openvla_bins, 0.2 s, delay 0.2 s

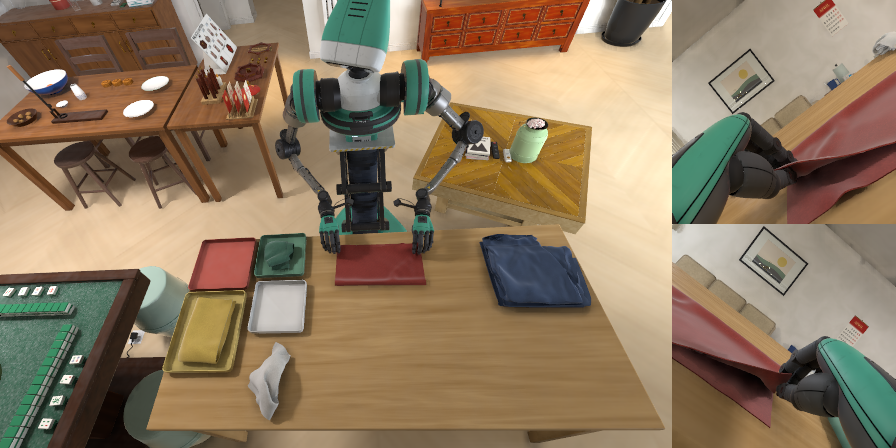R 3 101 1299, 16 97 18, 4 17 -98, 0, tips 14 53 122, 21 64 125, 4 64 125, -12 59 121, -27 62 109. L 310 101 1250, -4 98 19, 19 -18 97, 0, tips 15 -40 125, 23 -51 126, 4 -50 126, -13 -47 121, -28 -49 109. Base. Camera 1108, -9 -61 -79

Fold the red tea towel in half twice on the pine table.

128 128 128 128 128 128 0 128 128 128 128 128 128 128 128 128 128 128 128 128 128 128 128 128 128 128 128 128 0 128 128 128 128 128 128 128 128 128 128 128 128 128 128 128 128 128 128
